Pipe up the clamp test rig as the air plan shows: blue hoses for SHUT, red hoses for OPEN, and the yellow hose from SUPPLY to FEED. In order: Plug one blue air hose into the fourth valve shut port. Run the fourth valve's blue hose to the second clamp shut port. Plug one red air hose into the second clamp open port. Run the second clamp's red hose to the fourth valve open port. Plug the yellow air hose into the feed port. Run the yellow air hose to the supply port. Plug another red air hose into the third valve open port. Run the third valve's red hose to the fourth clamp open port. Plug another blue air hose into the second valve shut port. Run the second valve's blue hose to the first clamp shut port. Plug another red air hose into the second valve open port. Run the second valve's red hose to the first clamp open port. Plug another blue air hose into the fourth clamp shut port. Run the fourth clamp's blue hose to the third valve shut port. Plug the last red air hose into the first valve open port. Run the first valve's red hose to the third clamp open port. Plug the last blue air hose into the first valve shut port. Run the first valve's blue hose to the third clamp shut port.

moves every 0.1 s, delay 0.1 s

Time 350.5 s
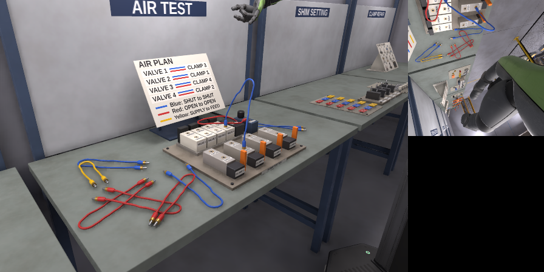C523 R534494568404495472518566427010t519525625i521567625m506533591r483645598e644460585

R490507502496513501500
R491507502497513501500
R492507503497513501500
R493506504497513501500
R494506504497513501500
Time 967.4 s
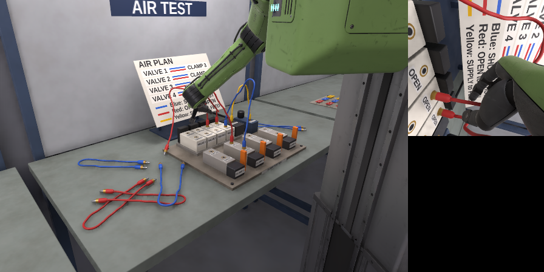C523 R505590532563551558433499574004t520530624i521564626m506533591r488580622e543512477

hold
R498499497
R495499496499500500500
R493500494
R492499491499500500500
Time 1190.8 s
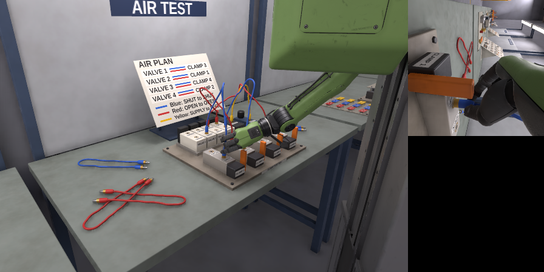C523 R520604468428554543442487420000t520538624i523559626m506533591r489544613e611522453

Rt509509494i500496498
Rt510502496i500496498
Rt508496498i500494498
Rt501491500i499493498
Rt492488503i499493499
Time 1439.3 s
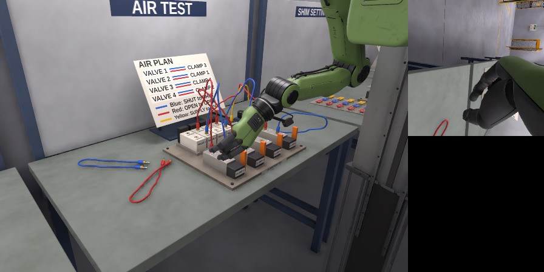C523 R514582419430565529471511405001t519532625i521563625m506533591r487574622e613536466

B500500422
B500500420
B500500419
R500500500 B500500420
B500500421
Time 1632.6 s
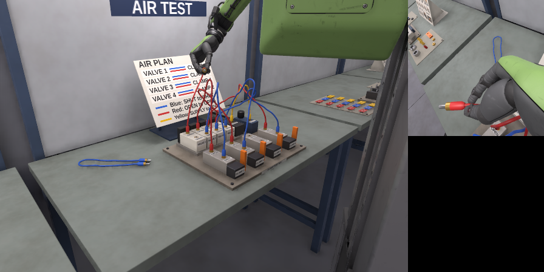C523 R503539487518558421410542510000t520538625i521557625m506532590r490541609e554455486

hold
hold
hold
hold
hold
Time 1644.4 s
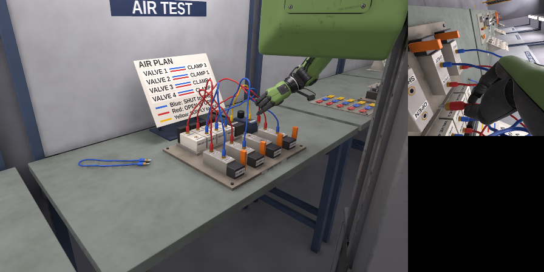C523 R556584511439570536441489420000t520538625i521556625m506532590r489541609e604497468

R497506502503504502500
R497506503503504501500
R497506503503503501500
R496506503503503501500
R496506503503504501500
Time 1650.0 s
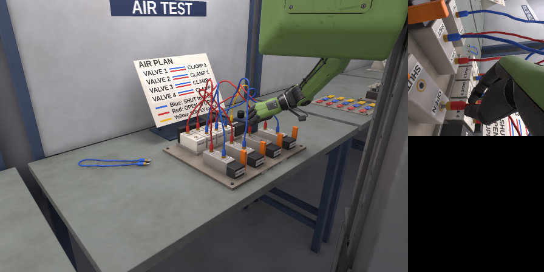C523 R549598516452568555417484446000t520539624i521557625m506532590r490541609e604513459

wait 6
R500501500
R500505500e500504500
R500508500e500508500
R500507500
Rt501508497
Rt501515494
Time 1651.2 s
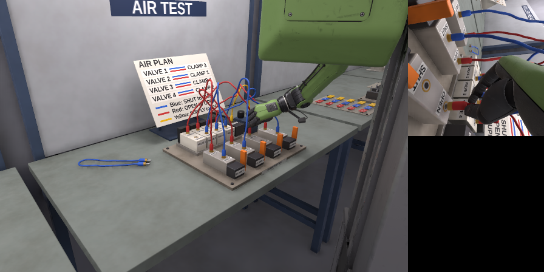C523 R549600516452568555417484446000t520539624i521557625m506532590r490541609e604516460

Rt502518493
Rt501511496
Rt501513495
Rt502519492
R501502501t502525489
R502502501500501500500t502529487
R502503501t502529486
Rt502519492
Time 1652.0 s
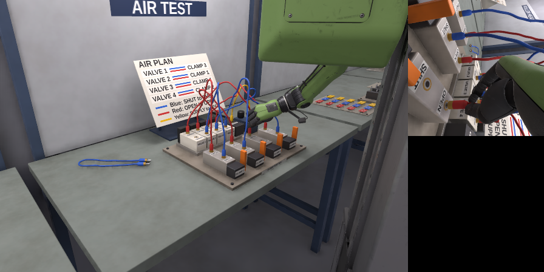C523 R550600517452568555417484447000t520541624i521559625m506533590r490541609e604516459

Rt501509496
R500503500t501506497
Rt501506498
hold
Rt502512496
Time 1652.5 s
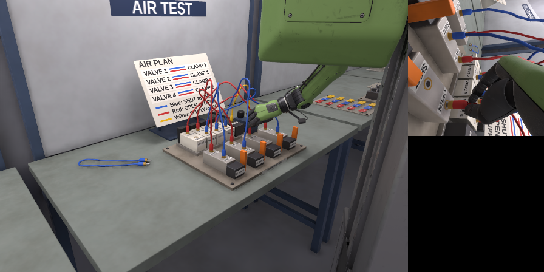C523 R550600517452568556417484447000t520540624i521558625m506532590r490541609e604516459

R501503500t502516493
R501505500t502522490
hold
R501504500t503526487
Rt503527487i499486495
Rt504526488i499487496
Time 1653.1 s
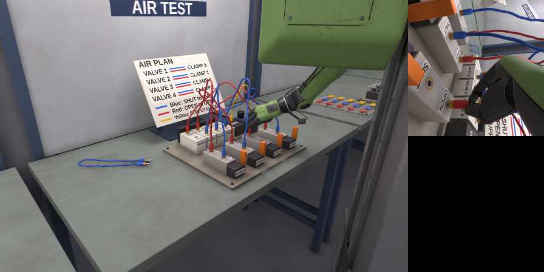C523 R550601517452568556417484447000t520541624i521559625m506532590r490541609e603517459

Rt505526487i500488496
Rt506526487
Rt507526487i500488496
Rt508525487
hold
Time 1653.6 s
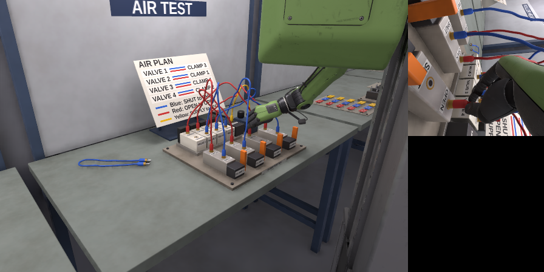C523 R550601517452568556417484447000t520542624i521559625m506533590r489541609e604517459

R500503499t508526487
R500505499
R501506499
hold
hold
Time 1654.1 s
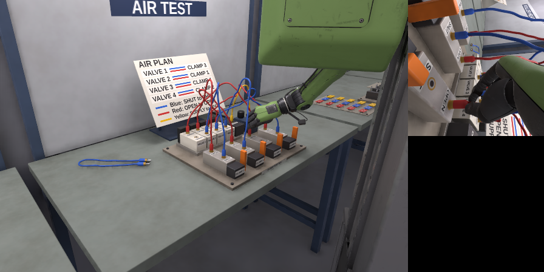C523 R550602517452568556417484447000t520542624i521559625m506533590r489541609e604518459

hold
R500505500
R500506500
R501507500
hold
R501506499499501499500i499486495
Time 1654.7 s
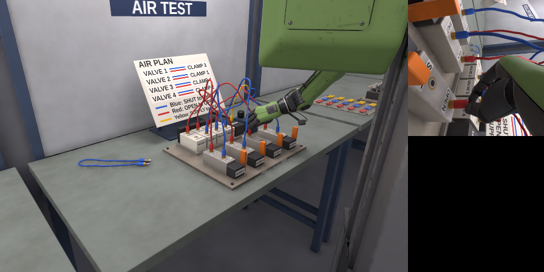C523 R550602517452567556417484447000t520542624i521559625m506533590r489541609e603518460

hold
hold
R501505499
R501501499e501497497
R500496499e501492497
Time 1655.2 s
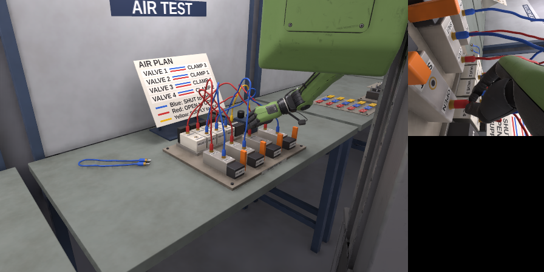C523 R550602517452568555417484447000t520542624i521560625m506533590r489541609e604518460

R500494499
Rt503526487
Rt500527487
hold
Rt499527487
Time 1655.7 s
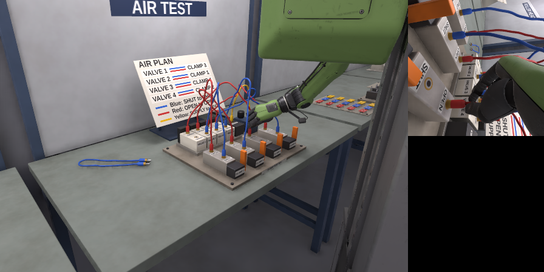C523 R550600517453568555416485448000t520542624i521560625m506533590r489541609e604515459

hold
Rt499505497i500497499r499509507
Rt500495500i500501500r499513508
Rt500492500i500503500r500514508
Rt500492501r500515506
Rr500514504
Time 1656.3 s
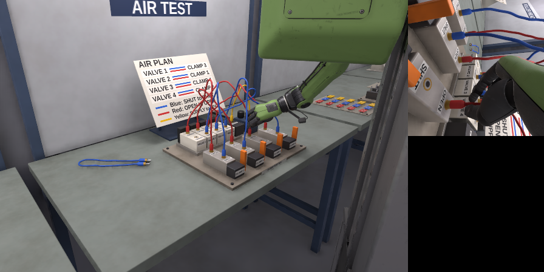C523 R550600517453568555416485447000t520537624i521561625m506533591r489555618e604515459

Ri500501500r499513503
Rt500498500r499512501
Rr499512501
Rt500499500r499512500
Rr500510500
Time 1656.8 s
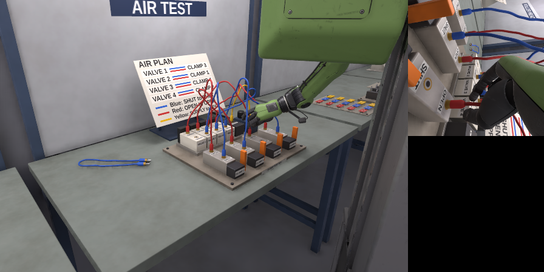C523 R550600517453568555416485447001t520532624i521563625m506533591r488576622e604515459

hold
R500500500
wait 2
R501499498500499500500
R503498497499498500500
R504497497498498501500
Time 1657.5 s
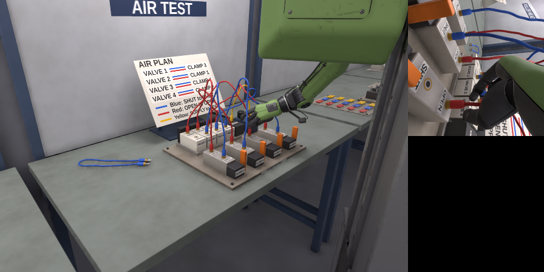C523 R550600517452568555417485447001t520532625i521563625m506533591r488584622e604515459

R505496496498497501500
R507495495498496501500
R508495494498496501500
R508495493498496501500
R508494492498496501500
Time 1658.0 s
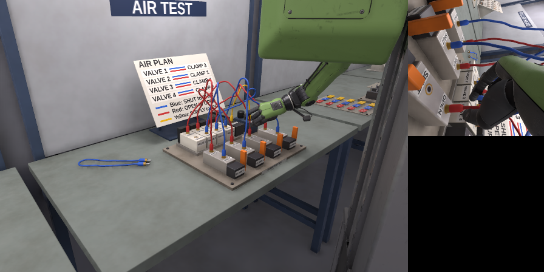C523 R553598514448569550420481443001t520532625i521563625m506533591r488584622e605513460

R509494492498496502500
R508494493498496502500
R508494493498496502500
R508495492498496502500
R508496492498497502500
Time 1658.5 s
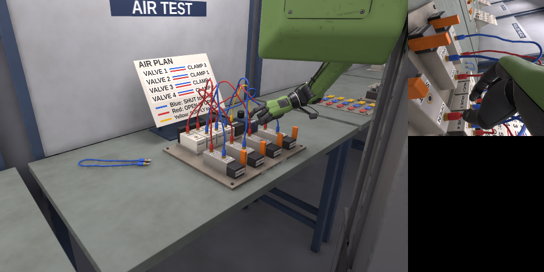C523 R558595510442569543425477438001t520532625i521563625m506533591r488584622e606511460

R507496493498497502500
R506495494498497501500
R506496495499498501500
R505497496499498501500
R503497496499498501500
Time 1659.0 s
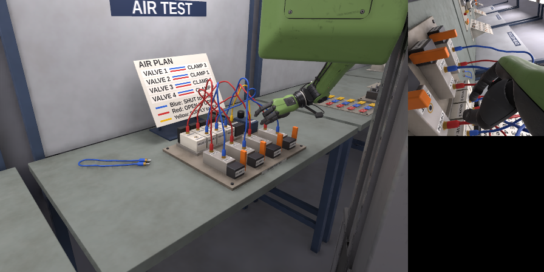C523 R561593506438569538429473435001t520532625i521563625m506533591r488584622e607511460

R503497498
R502498498500499501500
hold
hold
R500499500
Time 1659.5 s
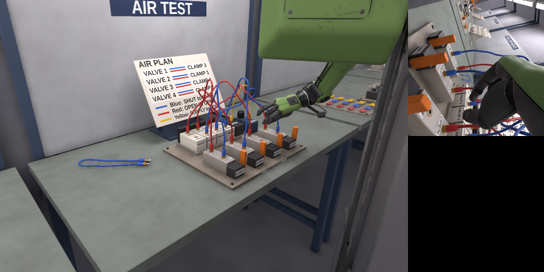C523 R563592505436568536431471433001t520532625i521563625m506533591r488584622e607510460

R500498501499500500500
R500496501499499500500
R499494502499498500500
R499492503498498500500
R499491503497498500500
R499489503497498499500
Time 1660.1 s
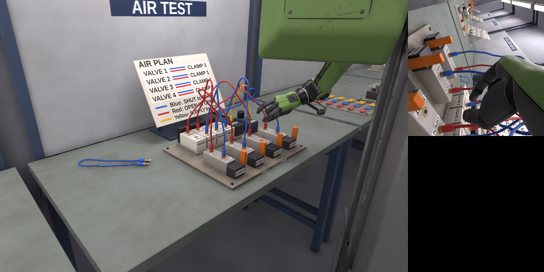C523 R562589506436569533433469433001t520532625i521563625m506533591r488584622e607509461

R498487504497497499500
R498485505496496499500
R498483505496496499500
R498482506495496499500
R497480507495495498500
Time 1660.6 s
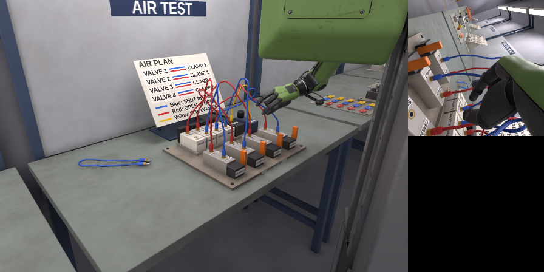C523 R562582508435572524436466431001t520532625i521563625m506533591r488584622e605504465

R496478507495495497500
R495478507494495496500
R495478507494495496500
R495478507495494495500
R494478507496494495500
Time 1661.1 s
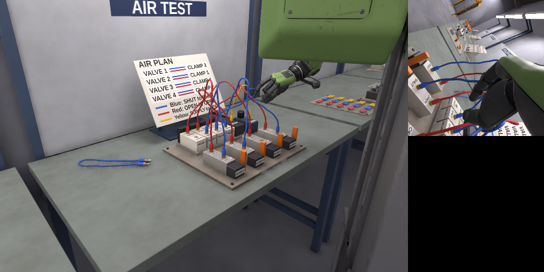C523 R560571512438578510440462429001t520532625i521563625m506533591r488584622e600496472

R493478508496495495500
R492479508496496494500
R491480508497496494500
R490480509497496493500
R489480509498496493500
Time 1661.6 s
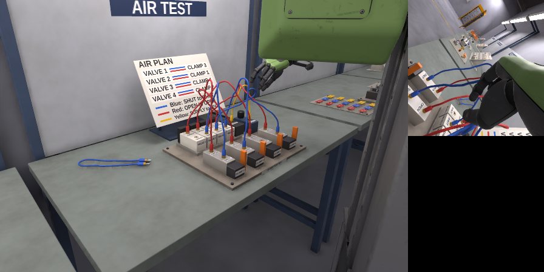C523 R556559516447585499443464426001t520532625i521563625m506533591r488584622e593487478

R488481508498496493500
R487481508498496492500
R487482508499496492500
R487483508499497492500
R487483508500497492500
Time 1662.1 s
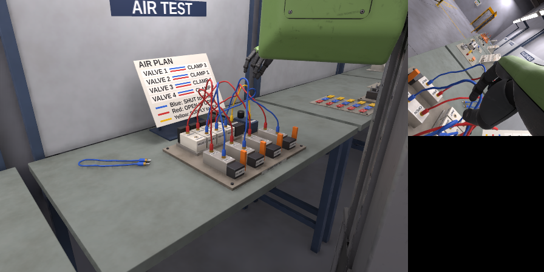C523 R550549520460591493444470423001t520532625i521563625m506533591r488584622e584478483

R486483508500497491500
R485484508500498491500
R484485507501498492500
R485485507501498492500
R486486506501499493500
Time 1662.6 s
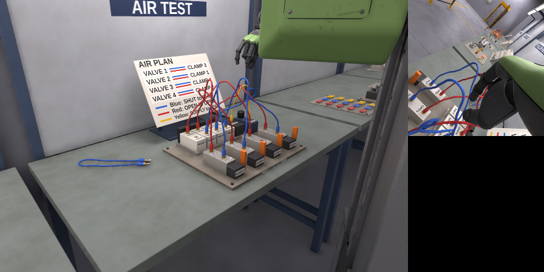C523 R543541525476597492443479420001t520532625i521563625m506533591r488584622e573470486

R486488506501499494500
R487489505502499494500
R488490505502499494500
R489491504502500495500
R490492504501500496500
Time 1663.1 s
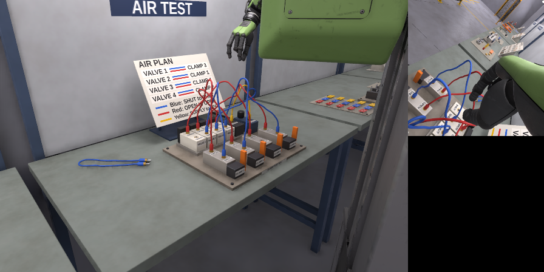C523 R536534528488599494443488419001t520532625i521563625m506533591r488584622e564466487

R491493503501500496500
R492493503501500496500
R493494503501500497500
R493495503501500498500
R495496502501500498500
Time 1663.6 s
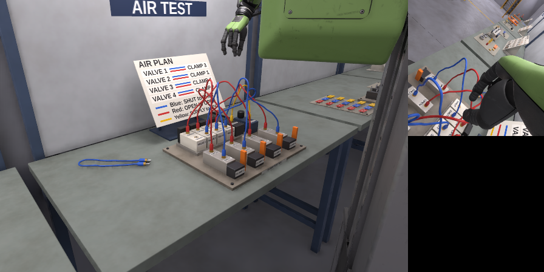C523 R532530530496600496442495419001t520532625i521563625m506533591r488584622e558464487

R496496502501500498500
R496497501
R497498500500500499500
hold
hold
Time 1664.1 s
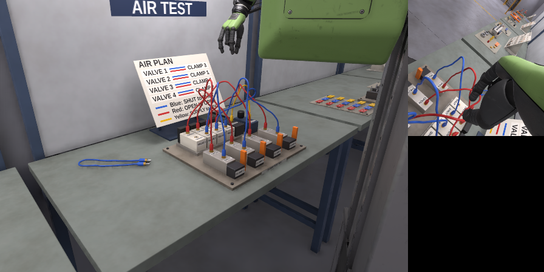C523 R530529531499600498442498419001t520532625i521563625m506533591r488584622e556463487

R500500500500500500500
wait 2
B500500507
B500500519
B500500533
R497499499 B500500546
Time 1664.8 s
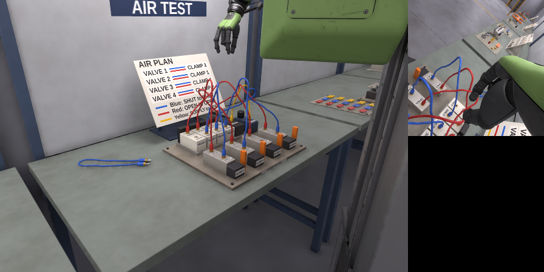C523 R524529530499600498445498416001t520532625i521563625m506533591r488584622e552463487

R496499499 B500500556
B500500565
B500500570
B500500574
R500500499 B500500574
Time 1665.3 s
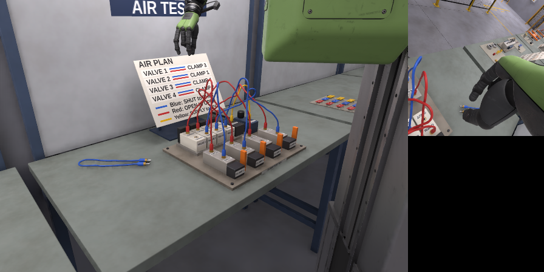C523 R483528517500600498466498406001t520532625i521563625m506533591r488584622e524462483

B500500573
B500500568
B500500561
B500500552
B500500542
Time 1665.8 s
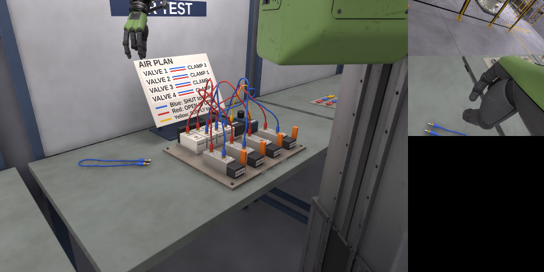C523 R445528493500600498491498400001t520532625i521563625m506533591r488584622e492462470

R501500501 B500500529
R501500502 B500500515
R502500502
hold
hold
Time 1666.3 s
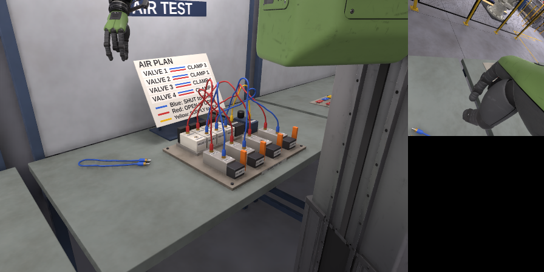C523 R435529485500600498499498400001t520532625i521563625m506533591r488584622e481463464

hold
hold
Rt500502500i500498500r500509500
Rr500516499
Rt500501500r499517498
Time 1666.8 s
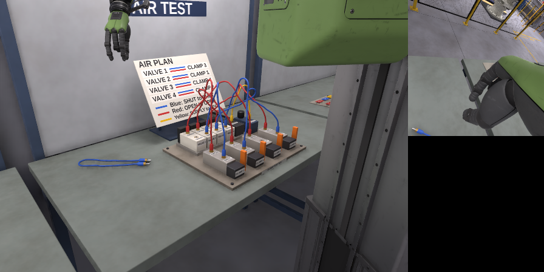C523 R435529485500600498498498400000t520533625i521562625m506533591r488589622e482463464

Rr498517497
Rr497516496
Rr498516495
Rr498516493
Rr499516492
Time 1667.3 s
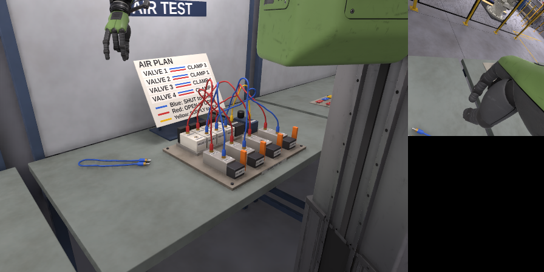C523 R436529485500600498498498400000t520533624i521561625m506533591r485616616e482463464

Rr499515491
Rr499513491
Rr499510493
Rr499507495
Rr499505496
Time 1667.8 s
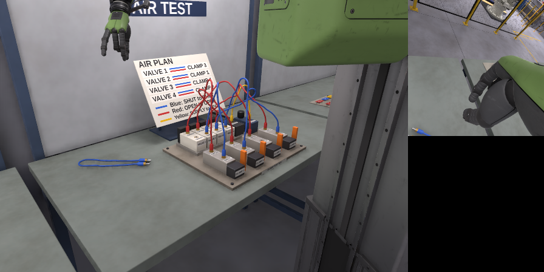C523 R436529485500600498498498400000t520533625i521561625m506533591r483638604e482463464

R500502500r499505496
R500505500r500504496e500505500
R500509500r500503497e500510500
R500512500e500513500
R500515500r500501499e500515500
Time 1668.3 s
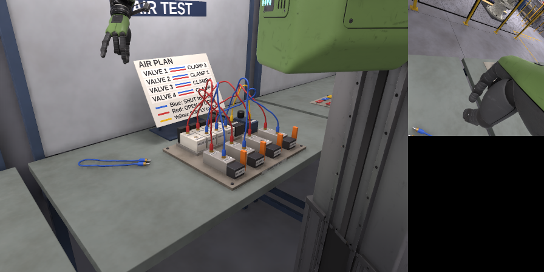C523 R436532485500600498498498400000t520533625i521561625m506533591r482644598e482465464

R500518500e500519500
R500522500e500521500
R500524500e500522500
R500527500e500522500
R499526500e500522500
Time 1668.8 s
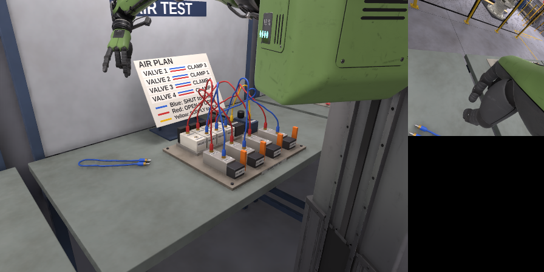C523 R436543485500600498498498400000t520533625i521561625m506533591r482644597e482475464

R499523500e500522500
R500521500e500521500
R500522500e500522500
R500522500e500522500
R499522500e500522500
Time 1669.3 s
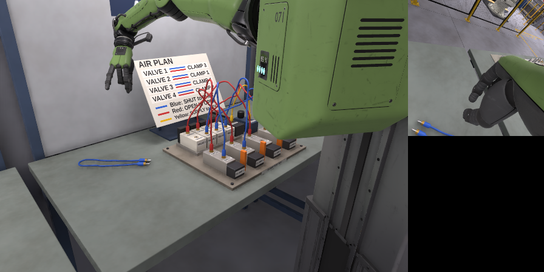C523 R436556485500600498498498400000t520533625i521561625m506533591r482644597e482488464

R499522500e500522500
R500522500e500522500
R500523500e500522500
R500523500e500522500
R500523500e500522500
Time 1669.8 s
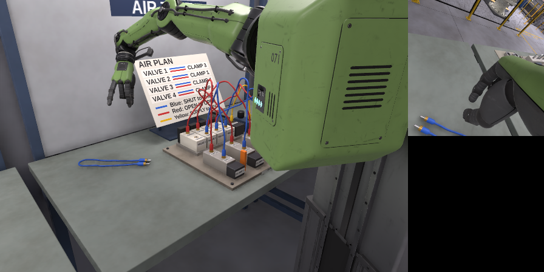C523 R436569485500600498498498400000t520533625i521561625m506533591r482644597e482501464

R500523500e500522500
R499523500e500522500
R499521500e500522500
R500521500e500522500
R500522500e500522500
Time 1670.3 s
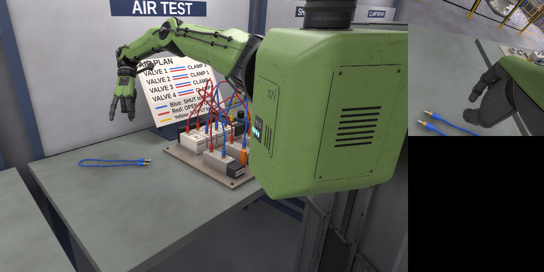C523 R436581485500600498498498400000t520533625i521561625m506533591r482644597e482513464

R500524500e500522500
R499523500e500522500
R500521500e500522500
R500522500e500522500
R500523500e500522500
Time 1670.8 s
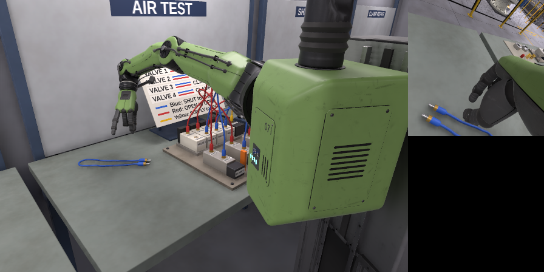C523 R436594485500600498498498400000t520533625i521561625m506533591r482644597e482526464

R500522500e500522500
R499522500e500522500
R499522500e500522500
R500523500e500522500
R500523500e500522500
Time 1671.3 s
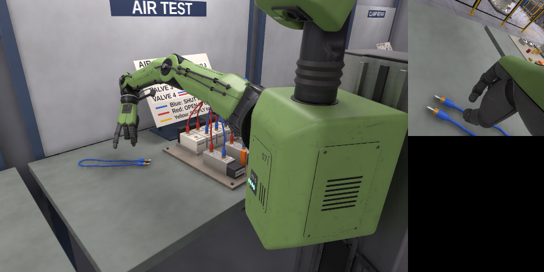C523 R436606485500600498498498400000t520533625i521561625m506533591r482644597e482538464

R500521501e500522500
R500517500e499521500
R499513500e499517499
R499509500
R500506500e500506500
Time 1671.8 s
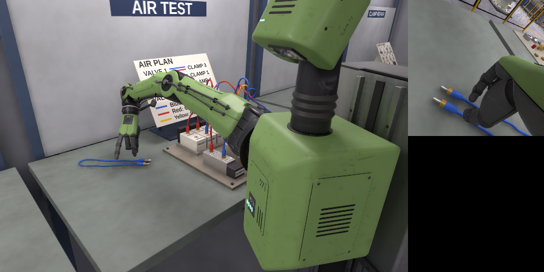C523 R435616485500600498498498400000t520533625i521561625m506533591r482644597e482550464

R501504499
hold
hold
R501502501
R501503502501500500500
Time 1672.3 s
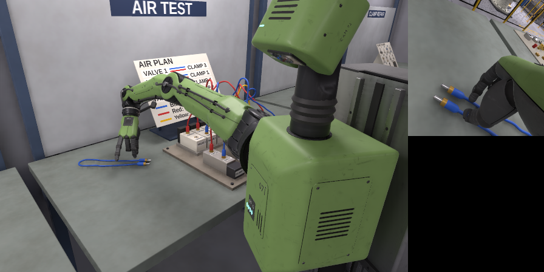C523 R436617485500600498498498400000t520533625i521561625m506533591r482644597e482551464

R501505502501500501500
R501507502501500501500
R501507502
R501507502501500501500
R500507501501500501500
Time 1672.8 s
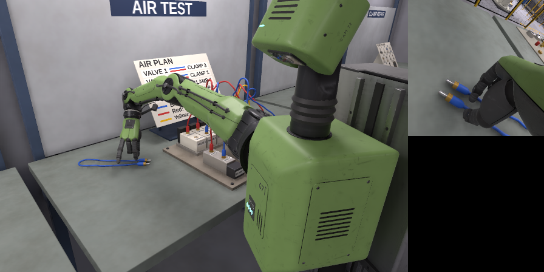C523 R436620486499600499498499400000t520533625i521561625m506533591r482644597e482552464

R500506500501501500500
R500504499
R500503499
hold
hold
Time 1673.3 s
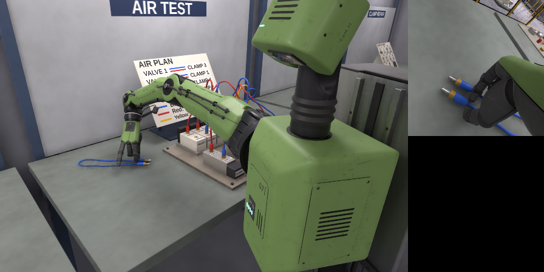C523 R436623486499600501497501400000t520533625i521561625m506533591r482644597e482553464

hold
R499501500501500501500
R498502500
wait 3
R500501499
hold
R500501500
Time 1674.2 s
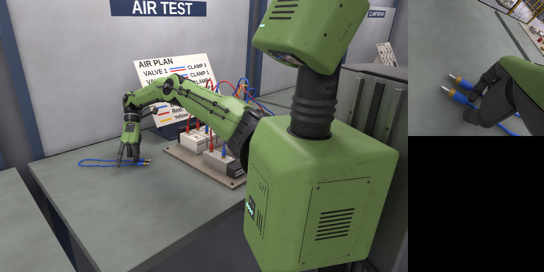C523 R436623486498600501497501400000t520533625i521561625m506533591r482644597e482553464

Rt500501500
Rt500503499i499500501
Rt500505498
Rt501512498
Rt500508499i500492499
Rt500505500i501492499
Rt500502500i502492499
Ri501489498
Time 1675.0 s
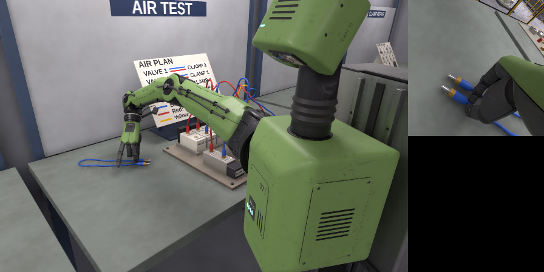C523 R436623486498600501498501400000t520540624i521558626m506533591r482644597e482553464

Ri499486495
hold
Ri498488495
Ri498487495
hold
